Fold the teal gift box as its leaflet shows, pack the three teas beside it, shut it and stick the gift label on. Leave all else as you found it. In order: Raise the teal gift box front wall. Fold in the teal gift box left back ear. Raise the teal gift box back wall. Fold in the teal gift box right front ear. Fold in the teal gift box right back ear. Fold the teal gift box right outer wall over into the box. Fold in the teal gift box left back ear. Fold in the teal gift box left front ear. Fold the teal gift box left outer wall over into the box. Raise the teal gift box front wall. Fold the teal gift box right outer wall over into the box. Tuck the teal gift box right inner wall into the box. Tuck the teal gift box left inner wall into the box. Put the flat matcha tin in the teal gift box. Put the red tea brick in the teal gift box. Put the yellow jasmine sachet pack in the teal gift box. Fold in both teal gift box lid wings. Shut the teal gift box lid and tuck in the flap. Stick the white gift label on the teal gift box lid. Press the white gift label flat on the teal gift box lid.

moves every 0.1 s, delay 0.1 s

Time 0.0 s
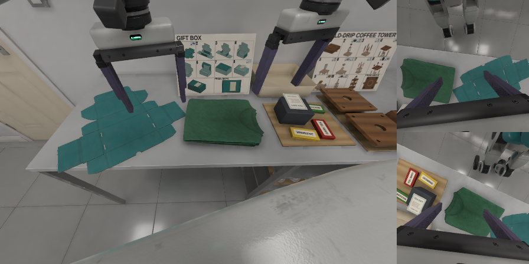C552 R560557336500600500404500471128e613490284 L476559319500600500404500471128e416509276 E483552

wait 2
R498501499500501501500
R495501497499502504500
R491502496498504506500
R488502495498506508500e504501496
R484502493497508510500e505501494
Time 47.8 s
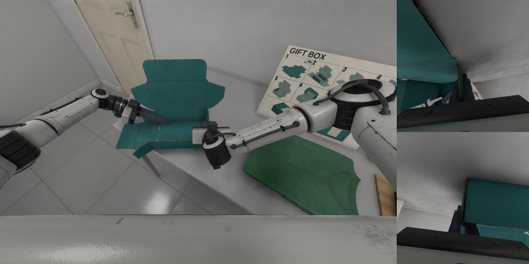C554 R512614344497557582400498498009e582545301 L464620353587549502499499600003e397563282 E500554

R501510507
R500515507
R500516507
R501516507501505499508 L501505494499504501500
hold
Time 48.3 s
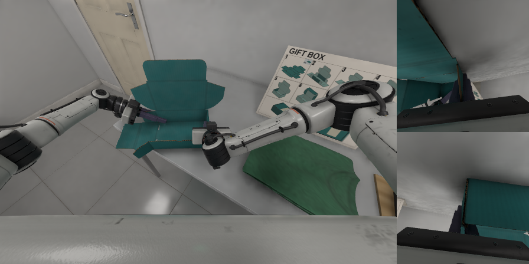C554 R512614344497557582400498498008e582546301 L464620353587549502498499600003e397563282 E500554

hold
R500519506
R500521506
R501515504501505499500
R501511503
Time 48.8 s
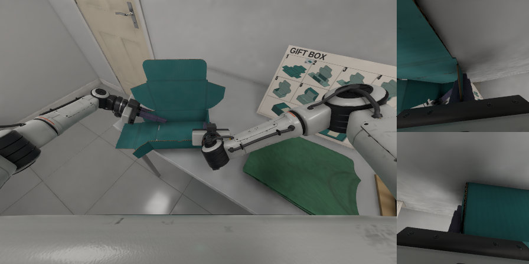C554 R511617345498556583400498499010e581547301 L464620353587549502499499600003e397563282 E500554

hold
R501510503500504498490
hold
hold
hold
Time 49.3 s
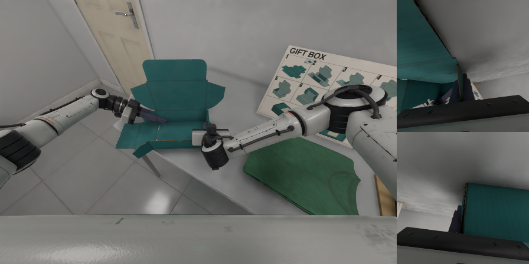C554 R512617345498556583400497499009e581548301 L464620353587549502499499600003e397563282 E500554

hold
hold
R501505501500502499500 L501505494499504501533
R501502499500501500500 L498504494499504502500
R501501499 L479501495499503507500
R501501500500500501500 L457497497499502513500
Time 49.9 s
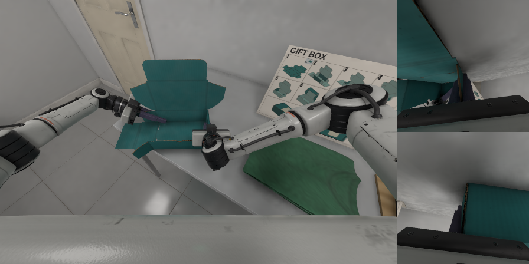C554 R512617344498556583400498499008e581547300 L463619352586551500500500600015e397562281 E500554

L446495501500500514500
L446496503500499515500e487477499
L454498511500499515500
L466501520500499514500
L499504522499499514500
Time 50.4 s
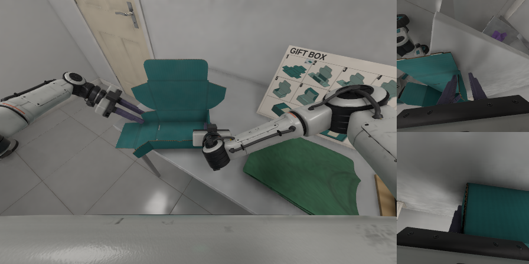C554 R512617344498556583400498499008e582548300 L436618355569572501498500600036e391552281 E500554

L527504518500499514500
L529502505500499509500
L516500491500499502500
L508500482501500495500
L510500479501500490500
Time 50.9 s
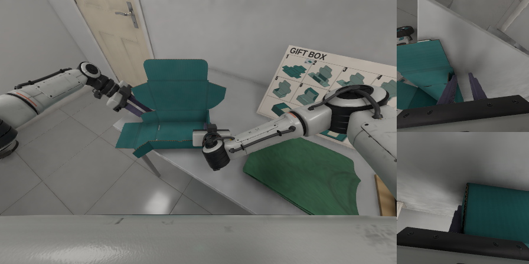C554 R512617344498556583400498498008e582548300 L444619357558581502497500600036e395549285 E500554

L517501480500500485500
L523500485500501481500e495516489
L524500493500501481500e504518496
L523500499500500483500e509517501
L520501501500500487500
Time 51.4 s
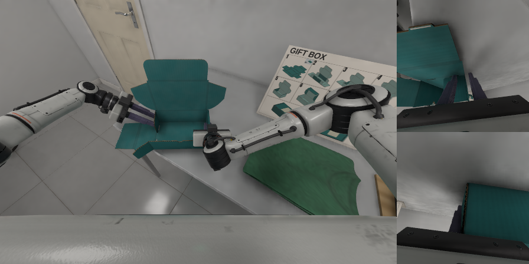C554 R512617344497556583400498498008e582547300 L454619350580560503497500600036e389556278 E500554

R499501501500501500500 L516500501500500492482
L510500501500500496500
L503501503500500499464
L500501503
L500501503
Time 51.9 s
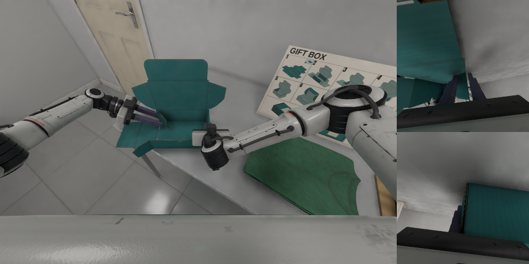C554 R512617344499556583400498500008e581548300 L460619351586552502497500600022e393561279 E500554

hold
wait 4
L501501501500499500531
hold
hold
hold
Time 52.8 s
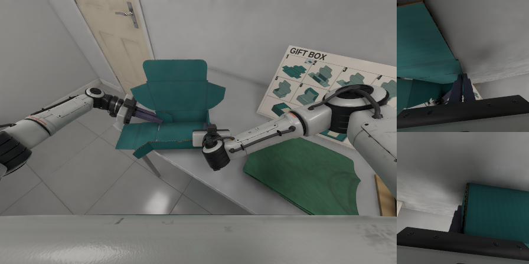C554 R512617344497556583400498498008e582548300 L460619351586551502498500600005e394561280 E500554

hold
R500501500
L499500500
L494500498500500504500
L487499497500500508500
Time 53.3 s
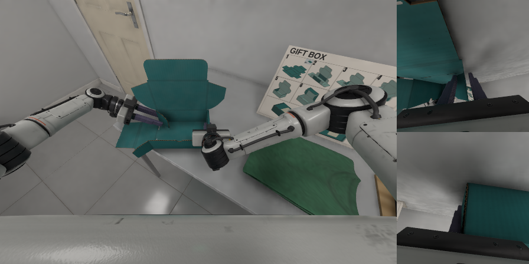C554 R512617344498556583400498499008e581548300 L460619351586552503497500600036e394561279 E500554

L479497496499500513500
L476497496499500515500
L483498498500500510500
L494499499500500504500
hold
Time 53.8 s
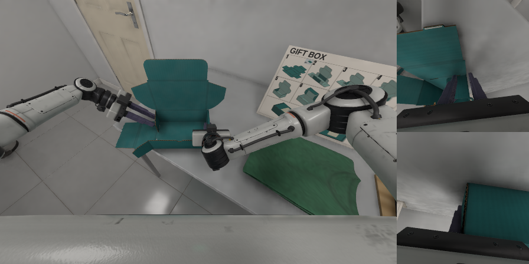C554 R512617344498556583400498499008e581548300 L450618350574568502497500600036e388554277 E500554

hold
hold
hold
L501501500
hold
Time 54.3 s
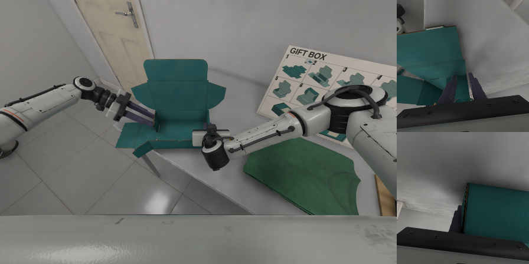C554 R512617344498556583400498499008e581548300 L450618349573568502497500600036e388554277 E500554

hold
hold
L482499483500500503517
L463498465500500506530e468484468
L458497458500500508500
L466498456499500508500
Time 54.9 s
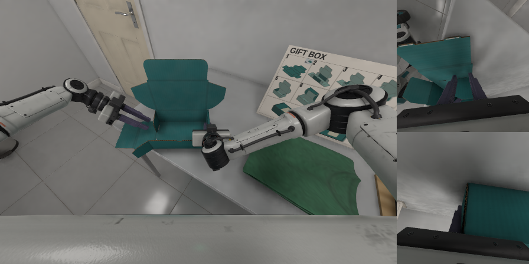C554 R512617344498556583400498499008e582548300 L442618342570572503497499600036e381550270 E500554

L478501449499501507500
L489503443499501507500
L497502441499500506500
L500501441499500505500
L501501442
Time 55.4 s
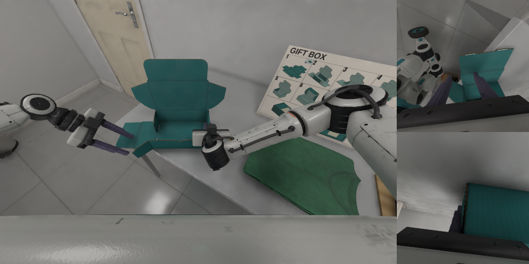C554 R512617344498556583400498499008e582548300 L432618314559581503497499600066e367541245 E500554

L504501446
L519504459
L534506477
L528505508
L514503534
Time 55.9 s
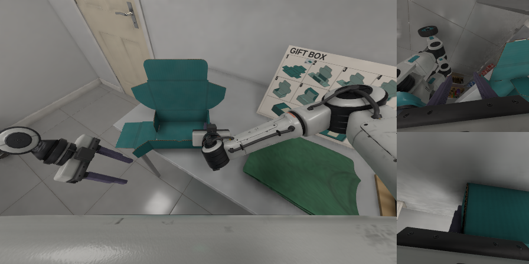C554 R512617344498556583400498499008e582548300 L440619289557582503497499600066e365534230 E500554

L502501539
L498499532e505508523
L499499527e505504521
L502500525e506506521
L507501524e507508521
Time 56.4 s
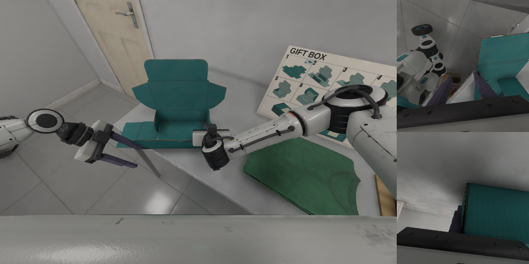C554 R512617344499556583400499499008e581548300 L442620306557582502497500600066e367541245 E500554

L513500524e509510523
L521500520
L527500514
L529499507
L529498501
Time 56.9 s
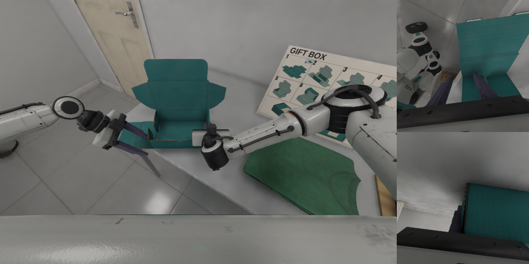C554 R512617344499556583400499500008e581548300 L451620317557582501497500600066e372546257 E500554

L527497496
L523497494500500500478
L513498495
L504499498500500500460
L500499499500501499460
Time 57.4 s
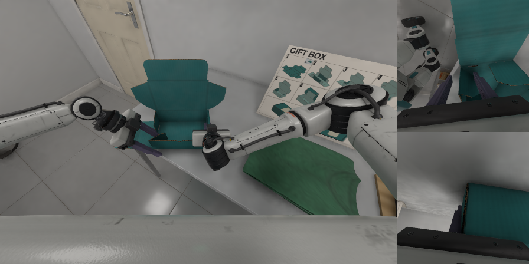C554 R512617344498556583400498498008e582548300 L464618316557582502497500600066e375547262 E500554

L500500498500501499460
L499500498500500500474
hold
hold
L500501496
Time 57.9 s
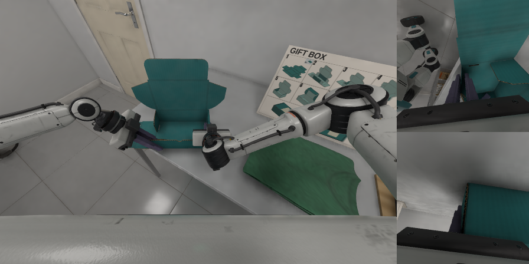C554 R512617344499557582400498500008e581548300 L464618316557582504496497600010e374547261 E500554

L501502495
L501502495495503500540
L501502495495503500540
L501502495494504500540
L500502496494504500540
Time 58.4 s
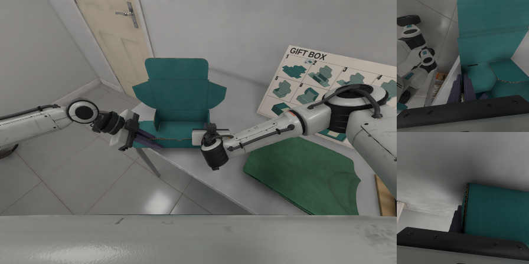C554 R512617344499558582400498500008e581547300 L464618316557582508494495600008e374547260 E500554

L501502495495504500540
L501500499497502500540
hold
hold
hold
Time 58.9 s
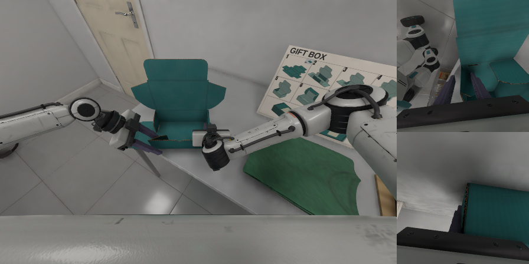C554 R512617344498556583400498498008e582548300 L464618315557582503497499600048e375547261 E500554

hold
L499500500
L491500501
L481501503
L469501504
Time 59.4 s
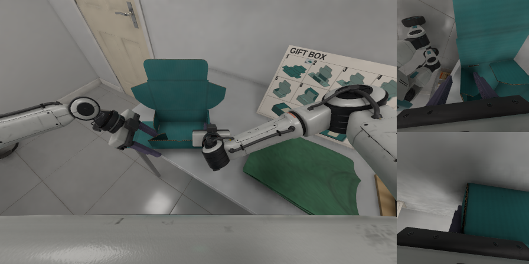C554 R512617344498556583400498498008e582548300 L462618315557582502497500600067e374547261 E500554

L463501504e492491486
L475500502
L492500501
hold
hold
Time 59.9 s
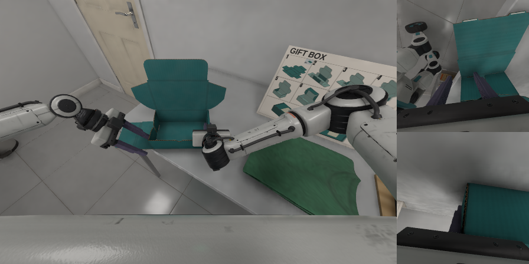C554 R512617344498556583400498498008e582548300 L450618317557582502497500600066e371544255 E500554

hold
hold
hold
L483496505492485502460
L467493509484469505460
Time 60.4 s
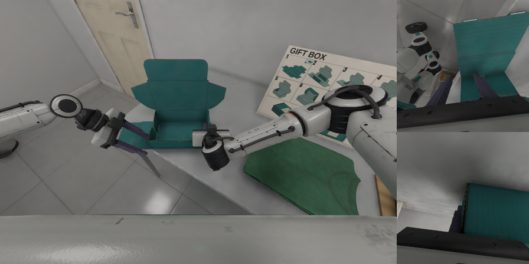C554 R512617344498556583400498499008e582548300 L449618317557582502494502600066e371544255 E500554

L462491511482464506460
L463492512482464506500
L463495513482464506460
L464499514482464506473
L464502517482464506500
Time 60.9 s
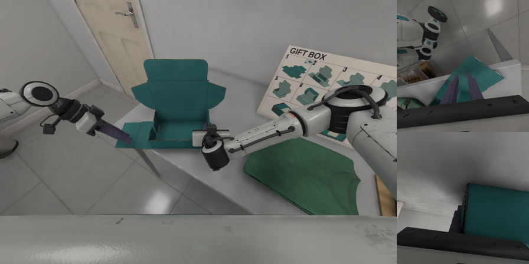C554 R512617344498556583400498499008e582548300 L429614323544590507432528567026e369540251 E500554

R500501501500500501500 L465506519481464506500
R501500501500500505500e507498498 L466508520482464506500e508499522
R502500501500500510500e515499496 L469509518483466506500
R503500500500500512500 L481506511490479504500
R503500500500501511500 L494503503497493502500
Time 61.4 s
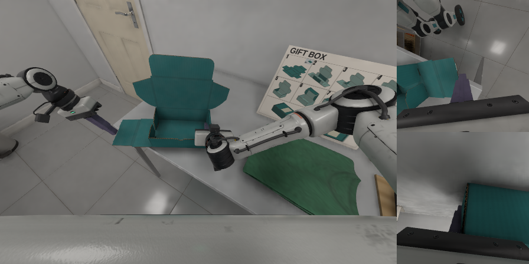C554 R512617344492556583401488498008e585547299 L411617333531595501405531501000e373540260 E500554

R503500500500501510500
R502500501500500509500 L502500500500501499500
R501500501500500506500 L511501500500500492500
L520502500500500485500
L523502501501500481500
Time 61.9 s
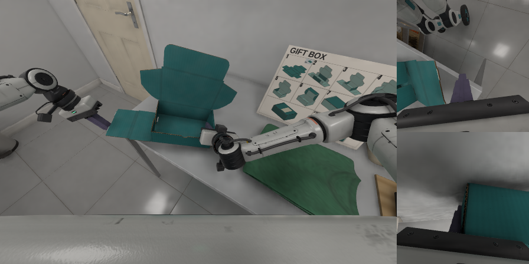C554 R513617344484554582404474499008e593549296 L414617333538592500408538499000e373541261 E500554

L523501501501500482500
L514501500500500489500
L504500500500500496500
R500500500
hold
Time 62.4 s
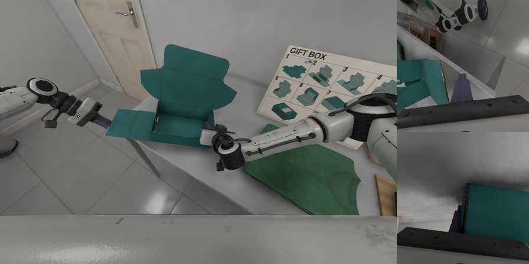C554 R513617344485554583403474499008e593549296 L421618333557582501418557499000e374545261 E500554

hold
hold
hold
R500500501
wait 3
R500500500500500498500 L503482499500500496500
R499500500500500496500 L506466499500500492520
R499500500500500495500 L507470500500500490500
R499500500500500494500e490496505 L508482500500500489540
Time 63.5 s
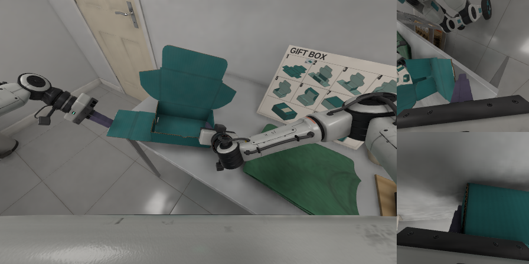C554 R513617344486555583403477499008e592549297 L423610333561579501421561499000e373543260 E500554

R499500500500500493500 L510492501500500489540
R499500500500500493500 L511497501500500490540
R498500500500499493500 L517497500500501492533
R497500500500499493500 L523496499500501493500e501500501
R496500499500500494500 L525498499500500495500
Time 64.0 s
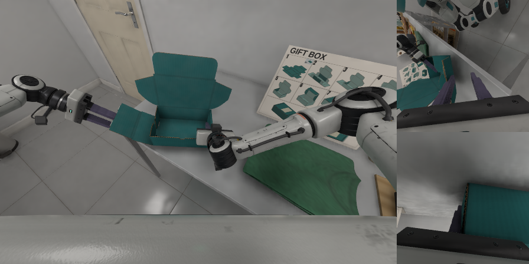C554 R513617344494556583400490499008e586548299 L428604333575566501434575499051e374546260 E500554

R496500499500500496500 L524500500500500497500
L525497500
L526493501
L526493501
L525495501
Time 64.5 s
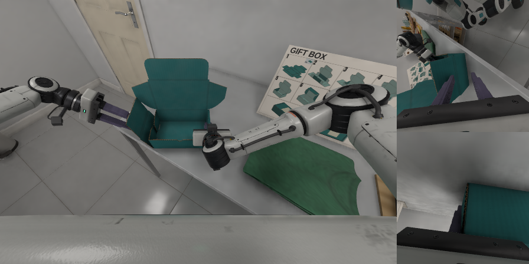C554 R512617344498556583400498499008e582547300 L442602333578562501438578499052e374546261 E500554

L522498500
R499500500500500500500 L521499500
L523503500500500502500
L525507500500500506500
L521508499499501517500
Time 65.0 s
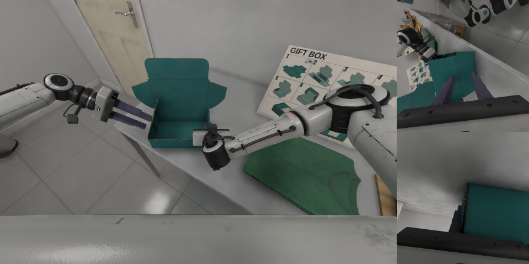C554 R512617344498556583400497499008e582547300 L454601334577564501436577499051e376546264 E500554

L515508499499501530500e515479528
L508508499500500537500e521472534
L504508500500500539500e532472542
Re500497501 L500510500499500540500
L498512501500500538494
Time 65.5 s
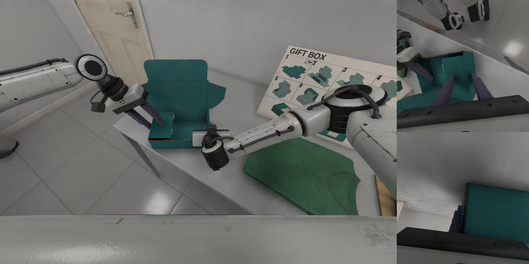C554 R512617344498556583400499499008e582547301 L461605334535594500406535499052e386536280 E500554

L496513502501500524500
L495515501
L495510500500500502504
hold
hold
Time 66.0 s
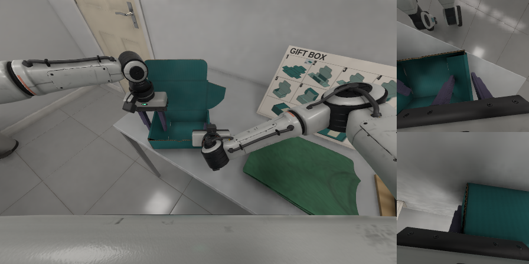C554 R512617344498556583400499499008e581547301 L460612334499600501400499499052e399532291 E500554

hold
hold
hold
L499501500
hold
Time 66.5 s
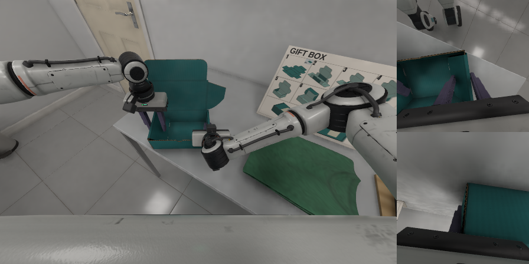C554 R512617344498556583400499499008e581547301 L460612334499600500400499499046e399532291 E500554

R501500501
hold
hold
L498507500500500500492
L496513501502500500481
L493513506511500500500
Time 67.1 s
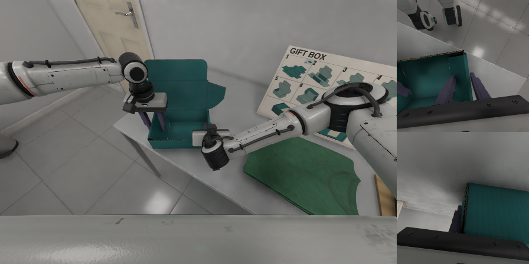C554 R512617344498556583400499499008e581547301 L460613334499600501400499499046e399532291 E500554

L493508511522500501473
L494504515529500501500
L492502519532500501493
L493500520533500501500
L494498521534499501497
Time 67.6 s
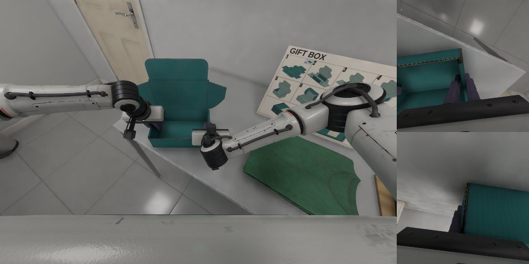C554 R512617345500556583400499501008e580547301 L457617340499592540400500499016e390535284 E500554

L495497520534499501500
L496496516532500501500
L496497511522499501500
L497499506509499501486
L497500503
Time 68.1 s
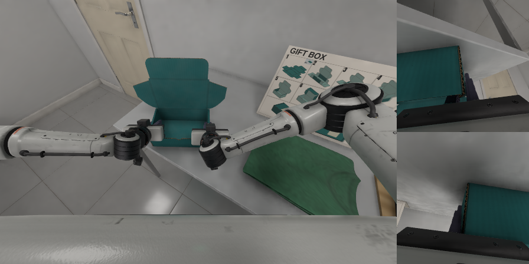C554 R512617345501556583400499502008e580547301 L456616348500557582400500500014e387548278 E500554

R499500498 L496500503
L496505503
L496510503e504503503
L496510503
L496510503501498501508
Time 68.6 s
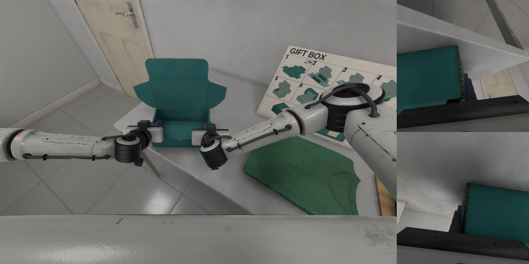C554 R513617345501556583400499501008e580547301 L457616348501556583400500501009e387549278 E500554

hold
hold
L495513503
L496514502
L496512501
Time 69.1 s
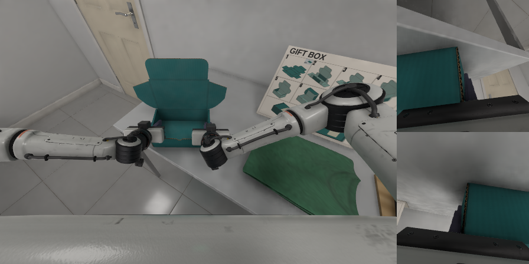C554 R513617345501556583400499501008e580547301 L456617348501556583400500501009e387549278 E500554

hold
hold
L495511502501498501490
hold
hold
hold
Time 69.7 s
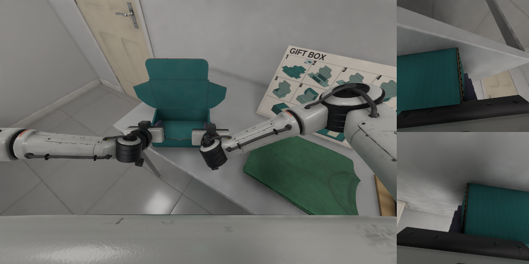C554 R513617345501556583400499502008e580547301 L456618349501557582400500501009e387549279 E500554

hold
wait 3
R500498500500499501500 L497505500501499501500
R502496500500500500500 L498500499500500501500
R502491500 L498494499
R502488503 L499490502500500501500
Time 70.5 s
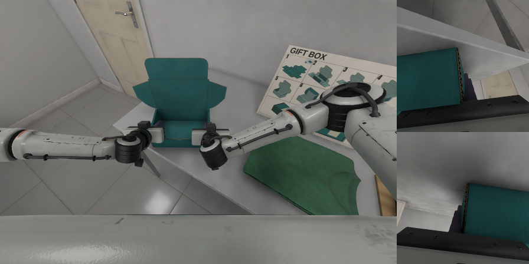C555 R513616344501556583400500501008e580547301 L457617348501557582400501501009e387549278 E500554

R504492516500499501500 L501493512500499501500
R506498526 L502500520500498501500e510497511
R506505520500499501500 L502508516
R503509508 L500512507
R501507501 L498510501
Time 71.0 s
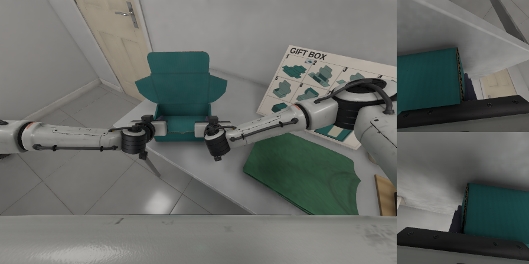C555 R514616352499556583400500499008e583544300 L458616354499557582400501498009e390548281 E500554

R501502500500501501518 L497505500500500501517
hold
hold
hold
R500501501500500500500
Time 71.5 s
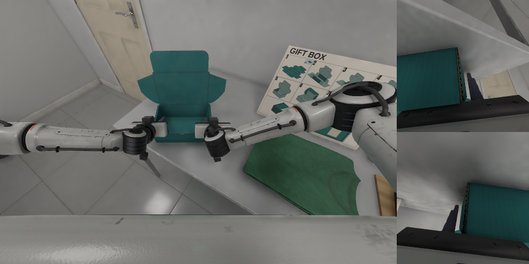C554 R514617352499556583400499500026e583546300 L458618354499557582400500498026e390549281 E500554

hold
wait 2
R500489509498500500500e501487502 L500489507499501500500
R501477515495500500500e505478502 L501477510496501501500
R502471504485501500500e513479499 L500470501487500501500e495476501
R501470488476501500500e516485496 L499468487477500500500e493476498
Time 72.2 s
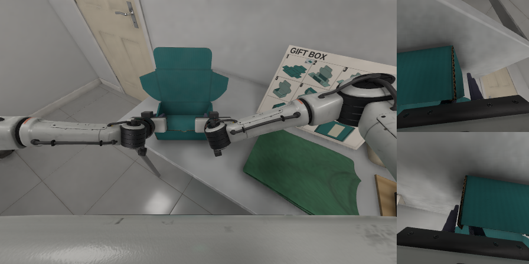C554 R515612355499559581400499500026e585541301 L458613356499560580400499499026e390545282 E500554

R501471480470500500500e510491497 L499471480470500500500e499485501
R501479478465500499500e501490500 L501478478465500500500e510493510
R500486480466499500500 L502486480466500500500
R498494486474499500500 L502494486474500500500
R499501492481500500500 L502500491481500500500
